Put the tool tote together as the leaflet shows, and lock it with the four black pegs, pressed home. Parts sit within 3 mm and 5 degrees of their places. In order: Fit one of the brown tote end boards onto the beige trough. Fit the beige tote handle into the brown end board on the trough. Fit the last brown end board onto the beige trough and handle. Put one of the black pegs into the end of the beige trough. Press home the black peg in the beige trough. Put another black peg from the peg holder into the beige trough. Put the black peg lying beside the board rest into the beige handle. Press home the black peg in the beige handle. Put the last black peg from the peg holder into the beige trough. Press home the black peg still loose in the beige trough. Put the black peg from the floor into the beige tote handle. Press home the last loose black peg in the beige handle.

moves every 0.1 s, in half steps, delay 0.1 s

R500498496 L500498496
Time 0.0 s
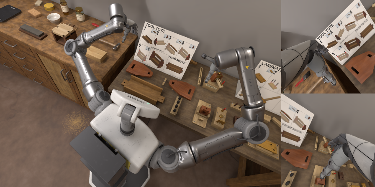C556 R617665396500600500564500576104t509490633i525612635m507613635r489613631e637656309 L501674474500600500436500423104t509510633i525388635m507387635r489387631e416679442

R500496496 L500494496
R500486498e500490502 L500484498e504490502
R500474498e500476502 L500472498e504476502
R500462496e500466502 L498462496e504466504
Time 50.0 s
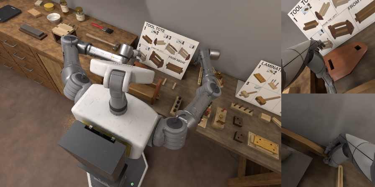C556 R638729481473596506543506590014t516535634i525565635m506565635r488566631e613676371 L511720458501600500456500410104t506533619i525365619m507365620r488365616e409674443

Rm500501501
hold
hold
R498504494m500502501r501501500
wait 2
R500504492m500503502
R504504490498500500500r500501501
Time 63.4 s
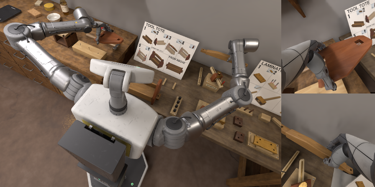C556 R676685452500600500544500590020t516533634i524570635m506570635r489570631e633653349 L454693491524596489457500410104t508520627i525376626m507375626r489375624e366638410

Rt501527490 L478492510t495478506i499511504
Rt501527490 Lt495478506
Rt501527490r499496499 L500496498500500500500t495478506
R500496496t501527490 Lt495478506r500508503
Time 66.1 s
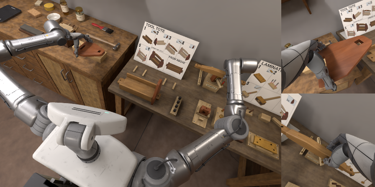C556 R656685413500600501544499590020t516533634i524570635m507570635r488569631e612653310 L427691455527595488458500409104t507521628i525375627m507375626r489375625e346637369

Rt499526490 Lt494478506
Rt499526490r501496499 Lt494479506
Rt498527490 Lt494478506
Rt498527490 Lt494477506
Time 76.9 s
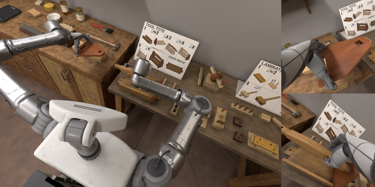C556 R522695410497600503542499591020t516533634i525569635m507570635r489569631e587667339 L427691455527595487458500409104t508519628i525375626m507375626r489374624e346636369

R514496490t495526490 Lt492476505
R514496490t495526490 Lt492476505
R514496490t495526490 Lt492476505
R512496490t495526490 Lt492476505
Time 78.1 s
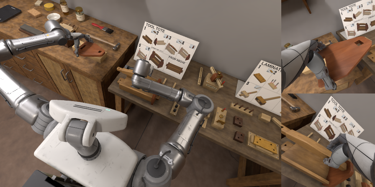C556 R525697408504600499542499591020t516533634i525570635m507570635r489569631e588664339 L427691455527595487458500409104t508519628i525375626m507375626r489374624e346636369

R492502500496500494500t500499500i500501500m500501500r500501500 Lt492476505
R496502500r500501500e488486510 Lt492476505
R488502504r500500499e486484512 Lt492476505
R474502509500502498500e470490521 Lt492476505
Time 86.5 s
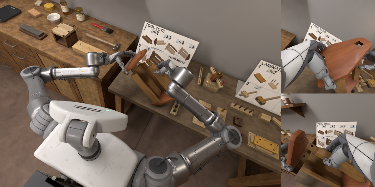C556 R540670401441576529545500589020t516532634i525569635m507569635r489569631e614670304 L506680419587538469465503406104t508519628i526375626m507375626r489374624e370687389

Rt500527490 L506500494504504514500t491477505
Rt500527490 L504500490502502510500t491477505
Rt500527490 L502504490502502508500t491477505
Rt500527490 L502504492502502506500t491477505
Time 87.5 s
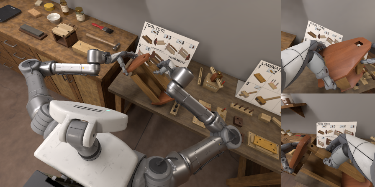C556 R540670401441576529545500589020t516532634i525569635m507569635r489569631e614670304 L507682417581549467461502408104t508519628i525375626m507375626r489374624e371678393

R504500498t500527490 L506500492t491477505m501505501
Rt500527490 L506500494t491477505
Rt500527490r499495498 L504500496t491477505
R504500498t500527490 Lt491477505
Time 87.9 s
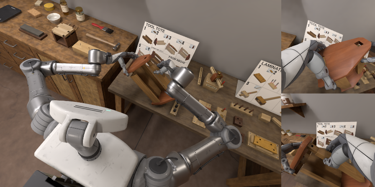C556 R540670401441576529545500589020t516532634i525569635m507569635r489569631e614670304 L508682417580550467461502408104t508519628i525375626m507374626r489374624e372678393

R504498500t500527490 L502500496t491477505
Rt499527490r500496499 Lt491477505i500511504
Rt499527490 L502500496t491477505
R502500494t499527490 Lt490477505
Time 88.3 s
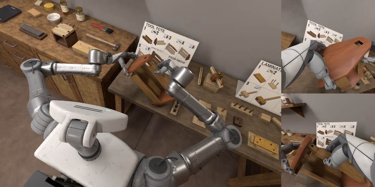C556 R541669401441576529545500590020t516532634i525568635m507569635r488569631e615670304 L508682417580550467461501408104t508519628i525375626m508374626r489374624e372679394

R500500492t499527490 Lt490477505
R500500492t499527490 L502500496t490477505
R498500494t499527490 L502500496t490477505
R498500494t499527490 Lt490477505
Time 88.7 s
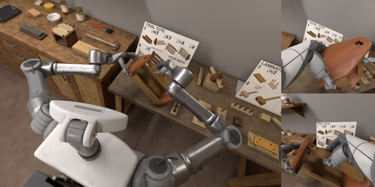C556 R540669401441576529545500589020t516532634i525569635m507569635r488569631e615670304 L508682417580550467461501408104t508519628i526375626m508374626r489374624e372679394

R498502494t499527490 Lt491477505
R498502496t499527490 Lt491477505
R498504498t499527490 Lt491477505
R498504500t499527490 Lt491477505
R500504500t499527490 Lt491477505
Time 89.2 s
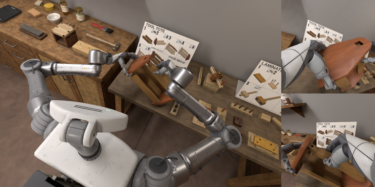C556 R540670401441576529545500589020t516532634i525569635m507569635r488569631e614670304 L508683417580550467461502408104t508519628i526375626m508374626r489374624e372679393

R502504498t499527490 L504498494t491477505
R504502498t499527490 Lt491477505r501508503
R504500500t499527490 Lt491477505
Rt499527490 L504498496t491477505
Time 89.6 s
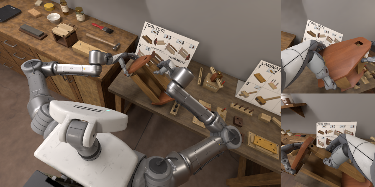C556 R540670401441576529545500589020t516532634i525568635m507569635r488569631e614670304 L508683416580550467461501408104t508519628i526375626m508374626r489374624e373679394

R502500496t499527490m500492497 L504500496502500502500t491477505m500506501
R500500496t499527490 Lt491477505
R500502498t498527490 Lt491477505m500505501
Rt498527490 L502498496502500500500t491477505
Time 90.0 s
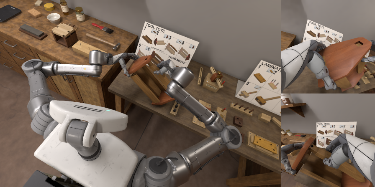C556 R540670401441576529545500589020t516532634i525568635m507569635r488569631e614670304 L509683416580551468462501408104t508519628i526375626m508375626r489374624e373679394

Rt498527490 L502498496502500502500t491477505
Rt498527490 L502498496t491477505
Rt498527490 L502498496t491477505
Rt498527490 Lt491478505
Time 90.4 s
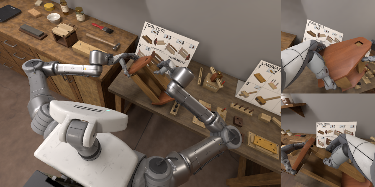C556 R540670401441576529545500589020t516532634i525568635m507569635r488569631e614670304 L509683416579552468462501408104t508519628i526375626m507375626r489374624e374679394

Rt498527490 Lt491478505
Rt498527490 Lt491478505
Rt498527490 L502498496502502502500t491477505
Rt498527490 L504496494502504504500t491477505
Rt498527490 L506498492500504504500t491478505
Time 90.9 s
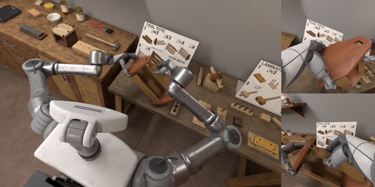C556 R540670401441576529545500589020t516532634i525568635m507569635r488569631e614670304 L509684416578553468461501408104t508519628i525375626m507375626r489374624e374679394

Rt498527490i499487495 L508500492502502504500t491478505
Rt498527490 L508502492t490478504
Rt498527490 L510504492504500502500t490478505r501508503
Rt498527490 L510506492t490478504e512504506
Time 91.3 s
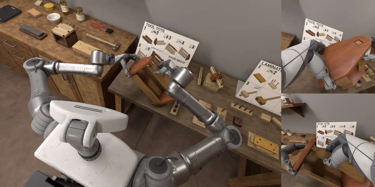C556 R540670401441576529545500589020t516532634i525568635m507568635r488569631e615670304 L511684415577555467460501408104t508519628i525375626m507375626r489375624e375678395

Rt498527490 L510504492t490478505
Rt498527490 L508502492t490478505
Rt498527490 L506500492t490478505r501509503
Rt498527490 L504500494t490477505
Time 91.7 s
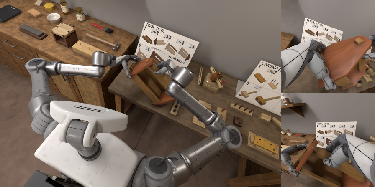C556 R540670401441576529545500589020t516532634i525568635m507568635r488569631e615670304 L512686414577556468461501408104t508520628i525375626m507375626r489375624e377679396

Rt498527490 L504500494t490477505r501508503
Rt498527490 L504500494t490477505
Rt498527490 Lt490477505
Rt498527490 Lt490477504
Rt498527490 Lt490477504
Rt498527490 Lt489478504
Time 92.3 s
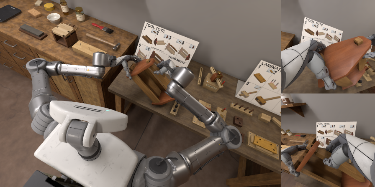C556 R540670401442576529545500589020t516532634i525568635m507568635r488569631e615670304 L513686414576556468460501408104t508519628i525375626m507375626r489375624e377680396

Rt498527490 Lt494489503i500506502m500503500r501504502
Rt498527490 L500498494t500501500i500500501m500499500r500500501
Rt498527490 L500498496i500499500r500499500
Rt498527490 L500496496t500501500i500500499m500499499r500500499
Rt498527490 L494492500500500500500i500500499m500499499r500499498
Rt498527490 L484486504t500501500i500499499m500499498
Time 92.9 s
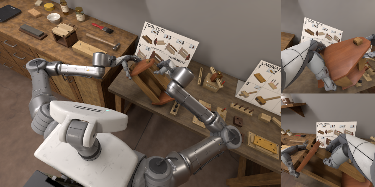C556 R540670401441576529545500589020t516532634i525568635m507569635r488569631e614670305 L512686414577556468460501408104t508521627i525373625m507373625r489373624e377680396

R498500500t498527490 L472480509t500502500i500498498m500498498r500497498
R494502502498500498500t498527490 L460476513t499507497i500493495m500494495r500493494
R484502506496500492500t498527490 L452480517502500502500t499507497i500495497m500496498r500496496
R472504511494502488500t498527490 L448488523502500504500t499507494i500493495m500494496r500495495
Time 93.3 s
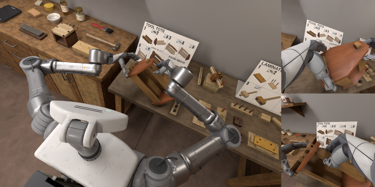C556 R539670401442576529545501590020t516532634i525568635m507569635r488569631e614670306 L507682416577556468460501408104t507524626i525370622m507370622r488369620e371674394

R460510517492502484500t498527490r501495498 L448502525502502504500i500497497m500496498r500498498
R450514523490500480500t498527490 L450518525502502504500t499507494i500494495m500494495r500495496
R443518527488500476500t498527490 L452528523502502506500t499506495i500497498m500497498r500498498
R439524529487500474500t498527490r500496499 L456534521502502508500t500504496i500499499m500499499
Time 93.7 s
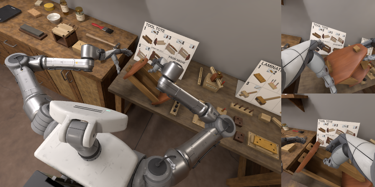C556 R533672405450583525545500589020t516532634i525568635m507569635r489569631e608666318 L496682421575558468460502409104t507529623i525364618m507364619r488365616e362665389

R437528527487500472500t498527490 L458534521502502508500t500498502i500505504m500504504r500504504
R440532525487500472500t498527490 L460534521502500506500i500506505m499505505e484474488
R444534525487500472500t498527490 L460536519504500506500t500494505m500505504r500505504e484478490
R448536523489500474500t498527490 L460538519504502508500t500495504i500505504m500505504r500505504e488484490
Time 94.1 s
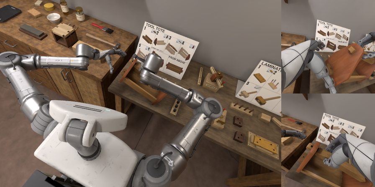C556 R518680412470594514545501589020t516532634i525568635m507569635r489569631e593659335 L485692427571562467458500409104t506531622i525365619m507365620r488366617e356659384

R452534519490500476500t498527490 L462540517504502508500i500507506m500505504r500506504
R460528515490500480500t498527490 L464544517504502508500t500498502i500504504m500505504r500505504
R468524513492500482500t498527490 L468542513504502508500t501495501i500505504m500506505r500505504
R474520511494500486500t498527490 L474536511502502508500t501492502i500506504m500505504r500505503
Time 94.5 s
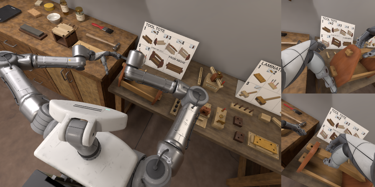C556 R508689417488599505545501589020t516532634i525568635m507569635r489569631e578656346 L476701432567567468457501410104t507526626i525372625m507371625r488373622e354656382

R480514508496500490500t498527490 L482526506502502506500t501492503i500506504m500505504r500505504
R486508504498500492500t498527490i498487496 L492510500t500497501i500506504m500506504r500505503
R490502502498500494500t498527490
R492502500498500496500t498527490e484490510 Lt500501499r500502501
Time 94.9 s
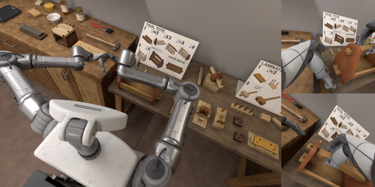C556 R504694419498600501545500589020t516532634i525568635m507569635r489569631e570655350 L471708435564569468455500411104t508518629i525379630m507378631r489379627e353655381

R496502498t498514496i499493498m500496498r500498499 Lt500500499
Rt500499500i501500500m500499500r500499500 Lt500499501
Ri500501500m500501500r500501500 Lt500498501i500502501m500501500
Lt500494502i500504501m500502500
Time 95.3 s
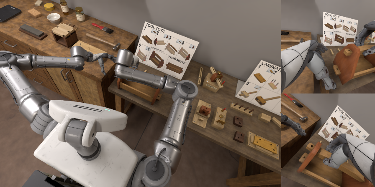C556 R503694420500600500545500589021t515531634i525569635m507569635r489569631e568654351 L471707435564570468456500410104t508518628i525381631m507381632r489381628e353655381

Rt500500499i500501500m500501500r500501500 Lt500499501i501500500m500500499
Rt500499500i500501500m500501500r500502500 Li500498499m500499500
R500492496t500497500i500504500m500504500r500504500
R500480496t499494501i500507500m500508500r500507500
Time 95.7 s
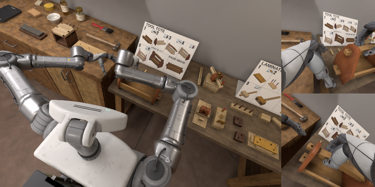C556 R503694420499600500545500589025t515529633i525570635m507571636r489571631e568654351 L471707435564570468456500410104t508515630i525383632m507382632r489381628e353655381

R502468496t499491500i500510500m499510500r500509500
R504456496t498490500i500511500m499510500r500511500
R512446492t498489500i499511500m500510500r500511500
R528438485t498489500i499511500m500510500r500511500
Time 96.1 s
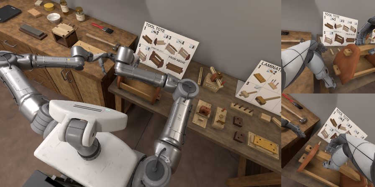C556 R503690420499600500545500589042t514522634i525580635m507580636r489580631e568651351 L471707435564570468456500410104t508516630i525381631m507381632r489381628e353655381

R546442475500500498500t498489500i500511500m500511500r500511500e538456477
R559458469t498490500i500511500m500511500r500511500e553446465
R557472469t498490500i500511500m500511500r500510500e551462465
R546482475t498490500i500510500m500510500r500510500
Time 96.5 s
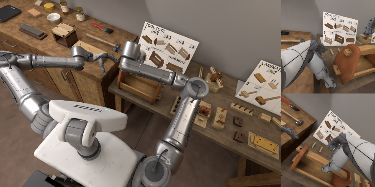C556 R512677415500600501545499589073t511506634i525596635m507596636r489596631e576641346 L471707435564570468455500410104t508516630i525381631m507381632r489381628e353655381

R528490485t498490500i500509500m500509500r500509500
R510496492i500505500r500506500
hold
hold
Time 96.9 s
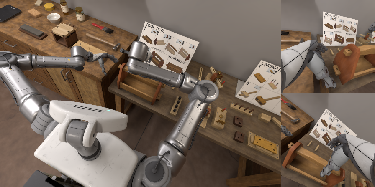C556 R518675412500600500545500589098t509493634i525609635m507608636r489608632e582639342 L471707435564570468456500410104t508516630i525381631m507381632r489381628e353655381

hold
hold
hold
L504498496
hold
